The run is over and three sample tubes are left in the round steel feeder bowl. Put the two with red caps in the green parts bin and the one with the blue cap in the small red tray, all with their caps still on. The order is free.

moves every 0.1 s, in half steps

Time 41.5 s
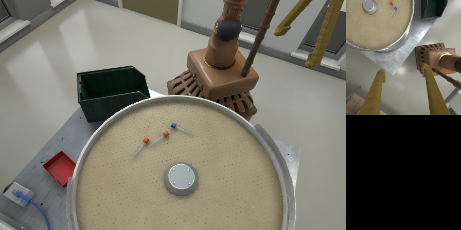C554 R603615401500600500465500594140

R500500500500500500460
R487504505500502500460
R465508512500508500460
R434516519500514500500
R406526524499518502500
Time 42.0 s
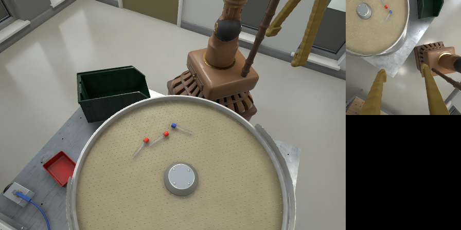C554 R593618404501600500472500596130

R385532522499522502460
R377536517501524503460
R375542505500524504460
R376546493500524504460
R380546477500526504460
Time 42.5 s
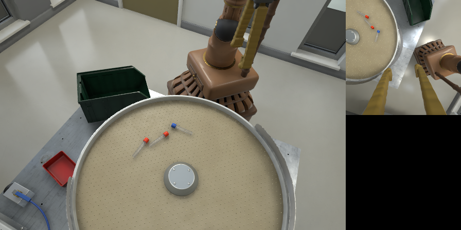C554 R560629405503600500493501600085

R383550463501526507460
R392554447501524507460
R400554433500524506461
R409556420500524506500
R420560411500524504500
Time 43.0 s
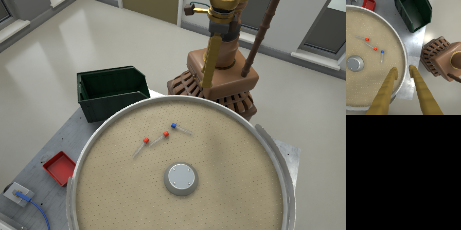C554 R534643389502600501516499599040

R429564404498524504500
R439566400498526504500
R449570402498524504500
R460576408497522503500
R472572430497520503500
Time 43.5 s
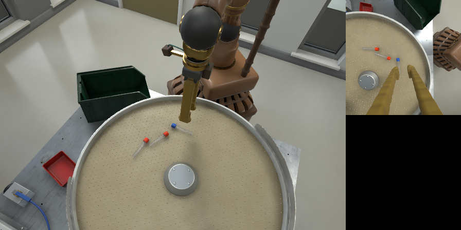C554 R519662364501600501537498593033

R485560457497514503500
R495538481497508503500
R500516494
hold
hold
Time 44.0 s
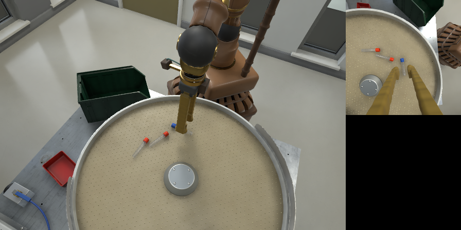C554 R518669361500600500542500591033

R500500500
R498514499
R498530499
R500540500
R500538500
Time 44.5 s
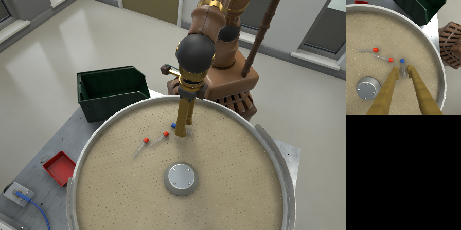C554 R518676360500600500542500591033

R499530502
R500520500
R500510500
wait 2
R500504500500500500490
R500504500500500500490
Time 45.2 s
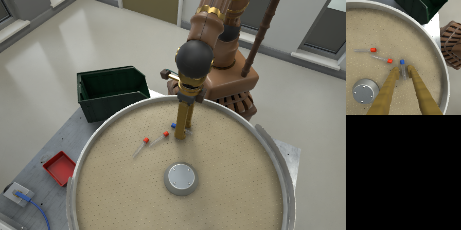C554 R518679360500600500542500591033

R500504500500500500490
hold
R500504500500500500490
R500504500500500500486
hold
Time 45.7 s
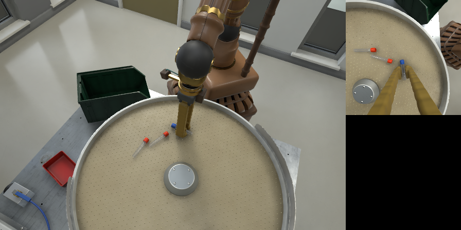C554 R518679360500600500542500591012

R500504500500500500495
hold
hold
R500494500
R500480500
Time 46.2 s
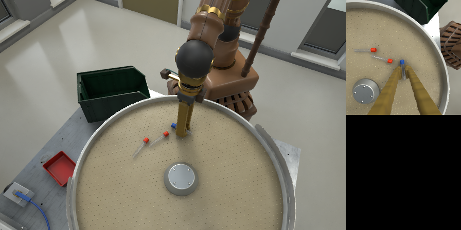C554 R518678360500600500542500591011

R496458500
R490440498
R486438498
R484454498
R486474498
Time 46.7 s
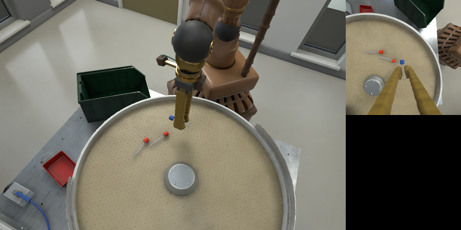C554 R515665360500600500542500591011

hold
R497496501
hold
hold
R480500496500502500500
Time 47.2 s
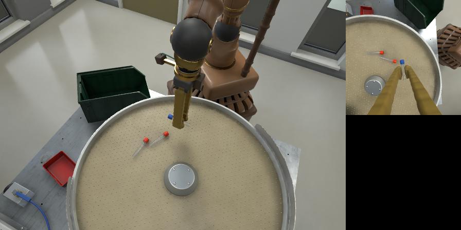C554 R514664360500600500542500591011

R454498492
R422496490500504500500
R399494487500506500500
R385492486499506502500
R379490483499506502500
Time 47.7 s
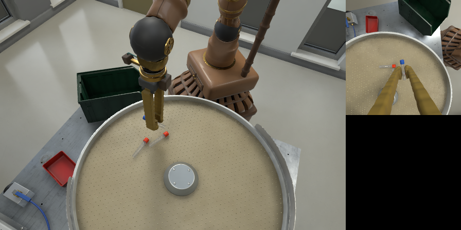C554 R489663357501600500546500589011

R377486484501506503500
R378488483500506504500
R378490483500506504500
R378492483498506504500
R377496484499506502500
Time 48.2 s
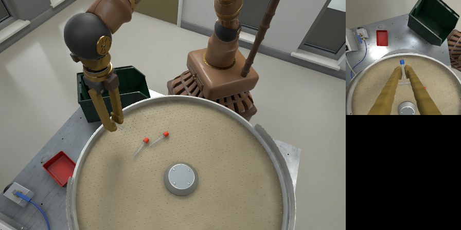C554 R456660352501600500551499586011

R378500483501506503500
R378510483500506504500
R379518483498506504500
R383530485499506502500
R388546484499506502500
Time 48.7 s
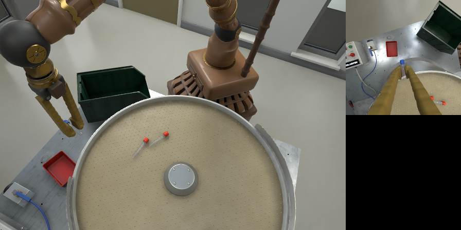C554 R424665348502600500556499583011

R396564486498506504500
R406576486498506504500
R420592489500506504500
R435604491499506502500
R449610492499506502500
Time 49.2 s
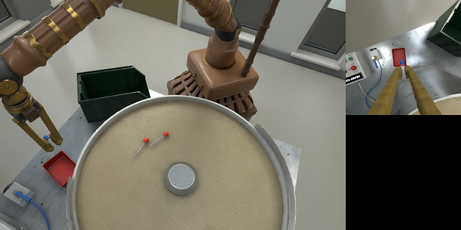C554 R402689345501600500561499579011

R459616494499506502500
R471620497
R480622496499504502500
R488616497
R492606499
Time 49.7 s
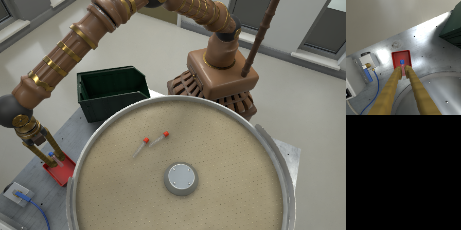C554 R395720344501600501564499577011

R496580498
R500556500
R500526500
hold
hold
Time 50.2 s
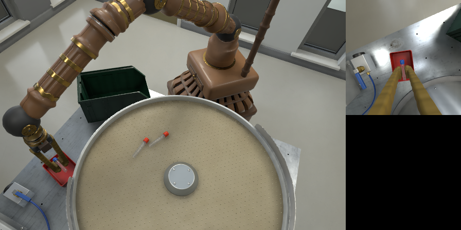C554 R395731344500600500563500577011

hold
hold
R496520498
R494540500
R496554500
R498548499
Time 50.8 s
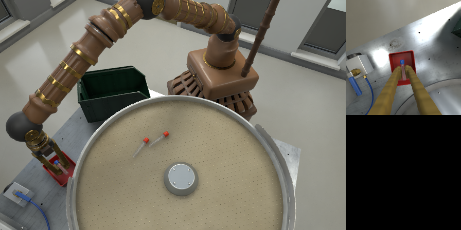C554 R394739344500600500563499577011

R500542500
R500528500
R500512500
hold
hold
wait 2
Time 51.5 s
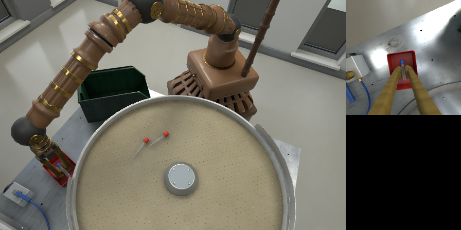C554 R394744344500600500563500577011

hold
R500500500500500500522
hold
hold
hold
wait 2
